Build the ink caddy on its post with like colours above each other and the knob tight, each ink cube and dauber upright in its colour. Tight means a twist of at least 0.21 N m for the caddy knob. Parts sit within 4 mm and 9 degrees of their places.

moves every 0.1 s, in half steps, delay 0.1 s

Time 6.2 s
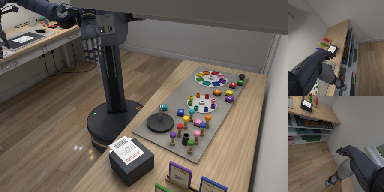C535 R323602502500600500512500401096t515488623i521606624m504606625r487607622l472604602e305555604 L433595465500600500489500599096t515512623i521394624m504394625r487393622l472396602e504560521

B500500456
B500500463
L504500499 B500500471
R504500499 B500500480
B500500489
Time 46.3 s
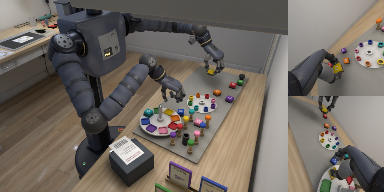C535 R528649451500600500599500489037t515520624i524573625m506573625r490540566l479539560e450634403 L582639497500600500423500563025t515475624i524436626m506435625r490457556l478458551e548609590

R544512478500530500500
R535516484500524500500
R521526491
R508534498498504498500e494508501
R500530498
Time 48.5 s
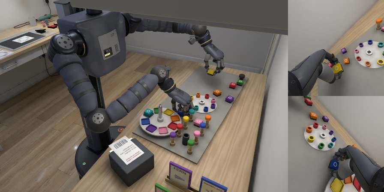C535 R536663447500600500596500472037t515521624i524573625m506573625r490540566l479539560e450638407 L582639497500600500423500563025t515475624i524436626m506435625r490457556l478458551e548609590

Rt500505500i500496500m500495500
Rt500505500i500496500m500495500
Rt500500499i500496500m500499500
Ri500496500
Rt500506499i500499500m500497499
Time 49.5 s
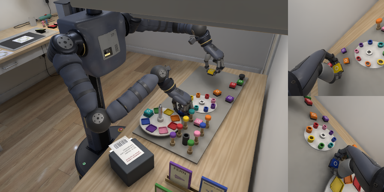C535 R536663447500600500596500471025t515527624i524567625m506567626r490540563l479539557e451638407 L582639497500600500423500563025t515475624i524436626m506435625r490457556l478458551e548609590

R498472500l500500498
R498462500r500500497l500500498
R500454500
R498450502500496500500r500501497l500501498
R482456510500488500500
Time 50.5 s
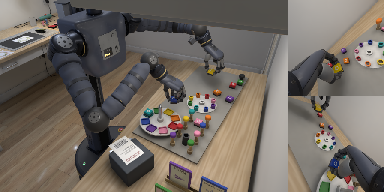C535 R524647452501600499600499494025t515527625i524567625m506566626r490541557l478541552e446633400 L582639497500600500423500563025t515475624i524436626m506435625r490457556l478458551e548609590

R420500510500464502500
R417502495500466502500
R417500470502470502500
R420498447502474502500
R430500430500484500500
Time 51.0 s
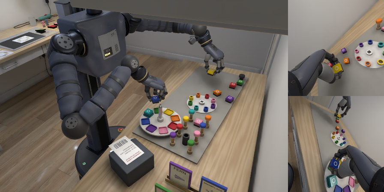C535 R502647450500600500597500524025t515527625i524567625m506566626r490542556l478542551e423630390 L582639497500600500423500563025t515475624i524436626m506435625r490457556l478458551e548609590

R448500424
R474500432500512502500
R498502445500526502500
R509508459500530500500
R509514469500526500500
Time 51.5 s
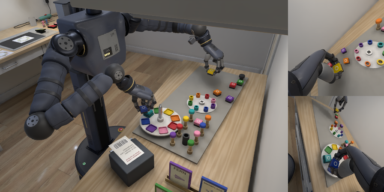C535 R494647433500600500599500517025t515527625i524567625m506566626r490542556l478542551e405624387 L582639497500600500423500563025t515475624i524436626m506435625r490457556l478458551e548609590

R506526482500516500500
R502534491
R502530498500502500500
R502520500
R502510502
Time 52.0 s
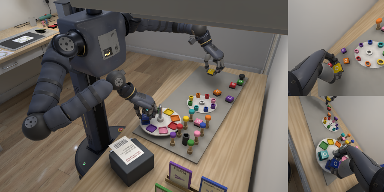C535 R495654429500600500600500507025t515527625i524567625m506566626r490542556l478542551e403626388 L582639497500600500423500563025t515475624i524436626m506435625r490457556l478458551e548609590

hold
hold
R497502503500502500500
R495504503500504500500
R497506503 Lt501480495i498513496
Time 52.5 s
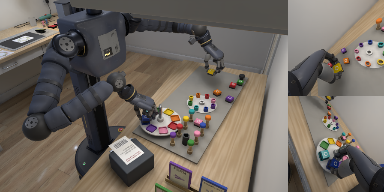C535 R495655430500600500600500506025t515527625i524567625m506566626r490542556l478542551e403627388 L582639497500600500423500563025t515475624i524436626m506435625r490457556l478458551e548609590

R498506500
R498508500
R500508500
R500506500
hold
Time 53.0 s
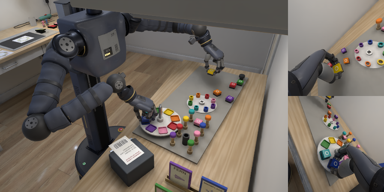C535 R494657430500600500600500505025t515527625i524567625m506566626r490542556l478542551e402627389 L582639497500600500423500563025t515476624i523437626m506435625r490457556l478458551e548609590

hold
Rt500510498i499495499m500494498
Rt500499500i500499500m500499500
Rt500499500i500502500m500502500 Lt503479494
Rt500498500i500503500m500503500
Rt500497500i500504500m500504500
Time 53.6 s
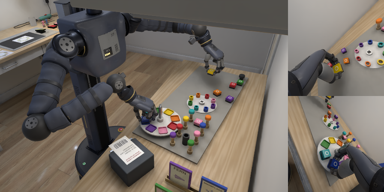C535 R494657430500600500600500505029t515524625i524568625m506569626r490542556l478542551e402627389 L582639497500600500423500563025t515476624i523436626m506435625r490457556l478458551e548609590

Rt500495500i500505500m500505500r500499502l500499501
Rt500496500i500503500r500497503l501498505
Rt500498499r500499506l500498503
Rm500500499r500499504l501498506
Rr500500503
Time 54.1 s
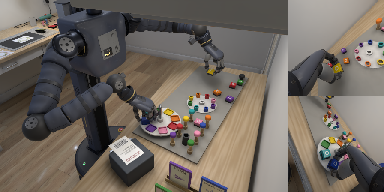C535 R494657430500600500600500505038t515520624i524573625m506573626r490540562l478540555e402627389 L582639497500600500423500563025t515476624i523436626m506435625r490457556l478458551e548609590

Rr500500502l500499504
Rt500501500r500500502l500500502
Rr500500502
Rr500500502
Rr500500502
R500498500
R498492500
R496480501
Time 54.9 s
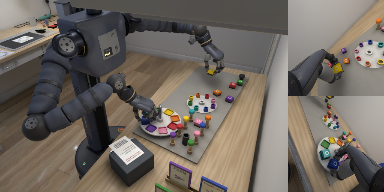C535 R494657430500600500600500505037t515521624i524573625m506573625r490540566l479539559e402627389 L582639497500600500423500563025t515476624i523436626m506435625r490457556l478458551e548609590

R494466501
R493456497 L496500499
R490452490500496500500 L490500494
R480456474500488500500 L480498484
R465464453500478502500 L469496472
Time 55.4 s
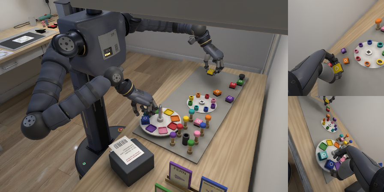C535 R492647429500600500600500508037t515521624i524573625m506573625r490540566l479539559e401621386 L580639496500600500423500563025t515476624i523436626m506435625r490457556l478458551e548610589

R455472439500472500500 L454496459
R453476431500468500500 L439498448
R454480424502468500500 L429500440
R457480420502468500500 L424504437
R460484417500468500500 L422504436
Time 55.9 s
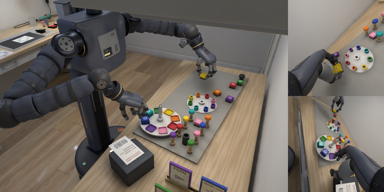C535 R481640411500600500594500534037t515521624i523573625m506573625r490540566l479539559e380603386 L565639483500600500423500563025t515476624i523436626m506435625r490457556l478458551e552615575

R466490415500470500500 L421504434
R471494418500472500500 L421502432e510518408
R476498421500476500500 L418502429t504479494e503514399
R482498430500480500500 L418500429e496512394
R485498444500484502500 L420500430
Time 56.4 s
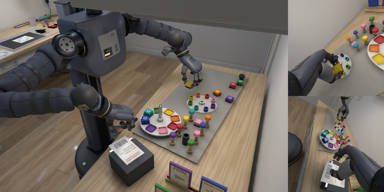C535 R473638389501600500583499556037t515521624i523573625m506573625r490540566l479539559e377600387 L544640465500600500423500563025t516476624i523436626m506436625r490457556l478458551e553620549

R489498460498488502500 L425506433
R492498473498492500500 L427520433
R497496486 L432534438
L444546445
L464550461
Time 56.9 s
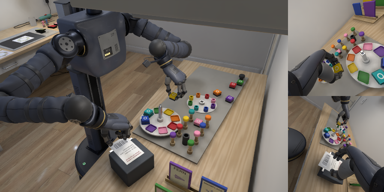C535 R470637381500600500578500562037t515521624i523573625m506573625r490540566l479539559e379601386 L525645448500600500423500563024t516476624i523436626m506436625r490457556l478458551e546625526

L483546481498500502500e488518491
L495538495e495512505
L500528502t501479494m500507498
R500500500 L500516502
hold
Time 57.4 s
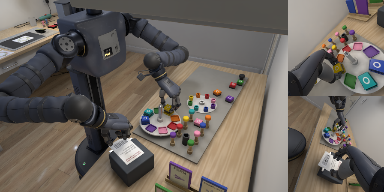C535 R470637381500600500578500562037t515521624i523573625m506573625r490540566l479539559e379601386 L521655444499600500422499563024t516476624i523436626m506435625r490457556l478458551e544629526

hold
hold
L500500502500494500500
L502502502500488498500
L500504500
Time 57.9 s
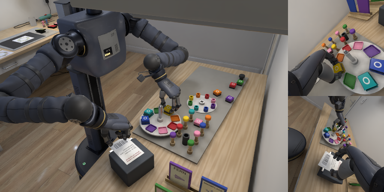C535 R470637381500600500578500562037t515521624i523573625m506573625r490540566l479539559e379601386 L522656444500600500420500560024t515475624i524436626m506435625r490457556l478458551e543629525

L500506500
L500508500
L498508502
L498504502
hold
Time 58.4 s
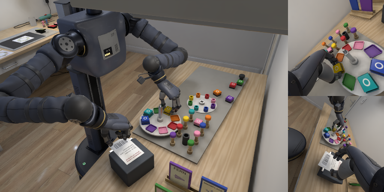C535 R470637381500600500578500562037t515521624i523573625m506573625r490540566l479539559e379601386 L521657444500600500419500559024t515475624i524436626m507435625r490457556l478458551e543630526

L500500500
hold
Lt502484496i499509497m499506497
Lt501495499i500503499m500502499
Lt500501500i500499500m500499500
Lt500502500i500498500m500498500
Lt500503500i500497500m500496500
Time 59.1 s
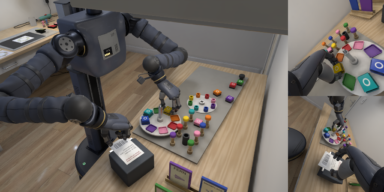C535 R470637381500600500578500562037t515521624i523573625m506573625r490540566l479539559e379601386 L521657444500600500419500559028t515478624i524435626m506434625r490457556l478458551e543630526

Lt500504500i500496500m500496500
Lt500507500i500490500m500492500r500502504l500502504
Lt500503500l500501503
Li500495499r500502507l501502505
Lt500499500i500497499r500501504l501501502
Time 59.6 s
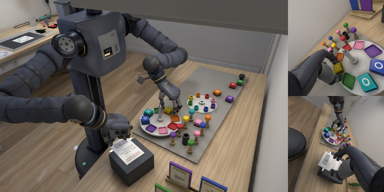C535 R470637381500600500578500562037t515521624i523573625m506573625r490540566l479539559e379601386 L521657444500600500419500559042t515483624i524426626m506425625r490459560l478460554e543630526

Lt500499500r500500504l500500502
Li500499500r500500502l500500502
Li500501500r500500502
Lr500500502
Ll500500502
Lr500501501
L500494502
L502484502l501500501
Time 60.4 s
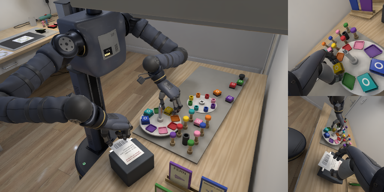C535 R470637381500600500578500562037t515521624i523573625m506573625r490540566l479539559e379601386 L521657444500600500419500559042t515482624i524425625m506425625r490460566l478461559e543630526

L502470502
L502460502
L513454511502502502500
L528454524502506500500
L553470541500512500500e535476562
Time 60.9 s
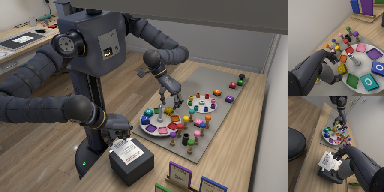C535 R470637381500600500578500562037t515521624i523573625m506573625r490540566l479539559e379601386 L524648446500600500420499560042t515482624i524425625m506425625r490460566l479461560e546626526

L572490553500516500500
L581500557500516500500
L580502555500516500500
L582504553500516500500
L584506554500516500500
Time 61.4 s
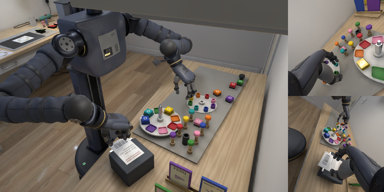C535 R470637381500600500578500562037t515521624i523573625m506573625r490540566l479539559e379601386 L543645459500600500429500571042t515482624i524425625m506425625r490460566l479461560e553622552

L586508554500514500500
L585508550498514500500e499474584
L585510546498514500500
L586512544500514500500
L588510541500512500500
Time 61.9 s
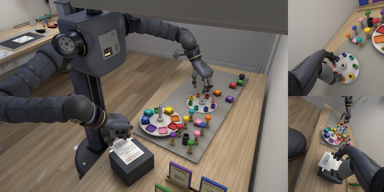C535 R470637381500600500578500562037t515521624i523573625m506573625r490540566l479539559e379601386 L566648473500600500440500580042t515482624i524425625m506425625r490460566l479461560e552616573

L587508539500512500500
L581514539500512498500
L570524535500510498500
L547536524500506500500
L524544513
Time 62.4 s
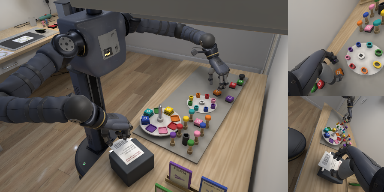C535 R470637381500600500578500562037t515521624i523573625m506573625r490540566l479539559e379601386 L587652482500600500448500586042t515482624i524425625m506425625r490460566l479461560e551614579

L508544506500502500500
L503540503
L500530502
L500520500
hold
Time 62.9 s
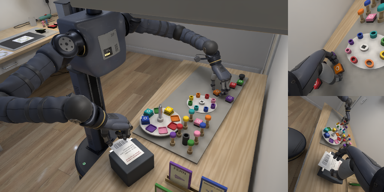C535 R470637381500600500578500562037t515521624i523573625m506573625r490540566l479539559e379601386 L589662484500600500449500586042t515482624i524425625m506425625r490460566l479461560e549617580

hold
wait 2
L500500500t500496500i500503500m500504500
Lt500495500i500504500m500505500
Lt500495500m500505500
Lt500496500i500504500m500505500
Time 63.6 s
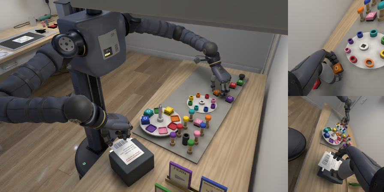C535 R470637381500600500578500562037t515521624i523573625m506573625r490540566l479539559e379601386 L588663484500600500449500586035t515478624i524428625m506429625r490460566l479461560e549618580

Lt500496500i500504500m500505500
Lt500496500m500505500
Lt500499500i500504500m500502500
Lt500501500m500500499
Li500501501
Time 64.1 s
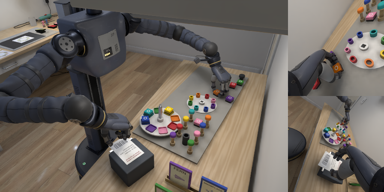C535 R470637381500600500578500562037t515521624i523573625m506573625r490540566l479539559e379601386 L588663484500600500449500586028t515476625i524433625m506433626r490460566l479461560e549618580

Lt500490498i500501500m500504499l500500499
Lt501482496i499504499m500508498r500500497l500500497
Lt502478494i499508497m500511497
Li499509497m499511496r500500497
L500498500i499510497m499512496r500500497l501500498
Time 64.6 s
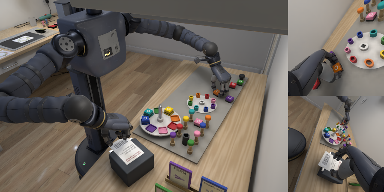C535 R470637381500600500578500562037t515521624i523573625m506573625r490540566l479539559e379601386 L588663484500600500449500586025t515473624i524433625m507434625r490460563l479460557e549618580

L502492500l501499498
L502484502r500500497l500499498
L500470502t501480494r500500497l500500498
L498456498
L492446492500502500500i499509498r500499498l500499498
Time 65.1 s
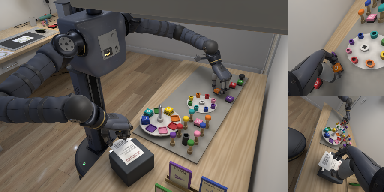C535 R470637381500600500578500562037t515521624i523573625m506573625r490540566l479539559e379601386 L589659484500600500449500586025t516474624i524433625m506434625r490460559l479460554e550616580

L480444486500504500500
L456458471500508500500e509486488
L435474458500514500500r500499499l500499498
L423482450500516500500
L418484447500516500500
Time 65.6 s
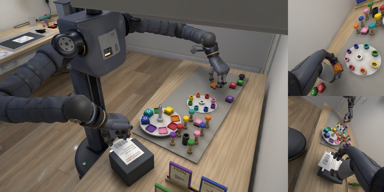C535 R470637381500600500578500562037t515521624i523573625m506573625r490540566l479539559e379601386 L578648477500600500456500590025t516473624i524433625m506434625r490459557l478458551e552614575

L416482447500516500500r499499499
L414482448500518502500
L416484447500518502500
L418488445500516500500
L420492438500516500500
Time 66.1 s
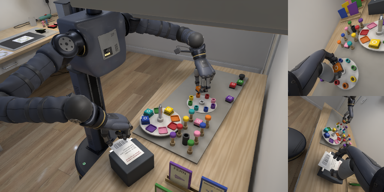C535 R470637381500600500578500562037t515521624i523573625m506573625r490540566l479539559e379601386 L556643463500600500470500595025t516473624i524433625m506434625r490458556l478458551e554616561

L421496432500516500500e503506423
L426504429498516500500e499506422
L432508429498514500500
L438512428500512500500
L445512429500512500500
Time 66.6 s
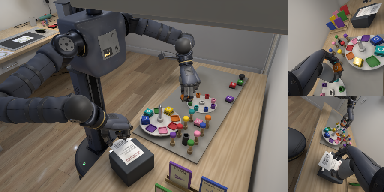C535 R470637381500600500578500562037t515521624i523573625m506573625r490540566l479539559e379601386 L536644444500600500484500599025t516473624i524434625m506434625r490458556l478458551e553619540

L456522444498510500500
L470532466498506500500
L484536485
L495534495
L500528500
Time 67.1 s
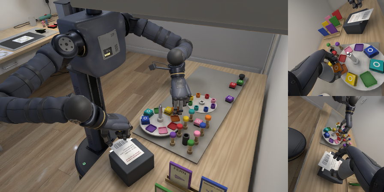C535 R470637381500600500578500562037t515521624i523573625m506573625r490540566l479539559e379601386 L527651434500600500490500599024t516473624i524434625m506434625r490458556l478458551e549623532

L502522502
hold
L500504502
hold
hold
